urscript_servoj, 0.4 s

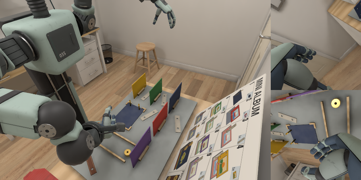R joints 107 51 62 78 62 -65 19, 467 -200 163, -32 95 0, 0 0 -100, 29, tips 13 19 104, 18 60 105, 3 60 105, -10 61 102. L joints 161 -2 -40 109 -37 -26 -17, 472 351 280, -10 4 -99, -99 11 10, 81, tips 13 10 103, 18 -89 104, 3 -89 105, -11 -90 102. Torso joints 752. Base. Camera 709 -464 534, -37 68 -63, 91 42 -8
servoj([1.8605, 0.8874, 1.0819, 1.3665, 1.0832, -1.1345, 0.3244]) # right
rq_move(163) # right
set_thumb([0.013, 0.019, 0.104]) # right
set_index([0.018, 0.060, 0.105]) # right
set_middle([0.003, 0.060, 0.105]) # right
set_ring([-0.010, 0.061, 0.102]) # right
servoj([2.8143, -0.0367, -0.7054, 1.8985, -0.6403, -0.4456, -0.2911]) # left
rq_move(0) # left
set_thumb([0.013, 0.010, 0.103]) # left
set_index([0.018, -0.089, 0.104]) # left
set_middle([0.003, -0.089, 0.105]) # left
set_ring([-0.011, -0.090, 0.102]) # left
set_torso([0.752])
set_base([0.000, 0.000, 0.0000])

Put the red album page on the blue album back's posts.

servoj([1.8611, 0.8884, 1.0810, 1.3670, 1.0837, -1.1350, 0.3232]) # right
rq_move(162) # right
set_thumb([0.013, 0.018, 0.104]) # right
set_index([0.018, 0.061, 0.106]) # right
servoj([2.6617, 0.0174, -0.3342, 1.8009, -0.3972, -0.3598, -0.2608]) # left
set_base([0.000, 0.000, 0.0002])
